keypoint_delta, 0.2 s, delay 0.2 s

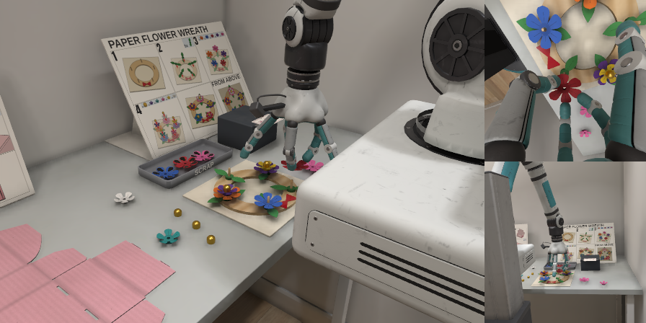R 116 359 738, 0 100 1, 39 -1 92, 37, tips 0 -25 147, 98 -32 141, 16 22 147, -16 22 147, -99 -33 140. Base. Camera 442, 1 45 89, 100 -3 0

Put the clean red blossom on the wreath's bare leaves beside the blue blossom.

R497519497506499512494499485t500506498i500500500m497496498r503496498l495498496 B500500500
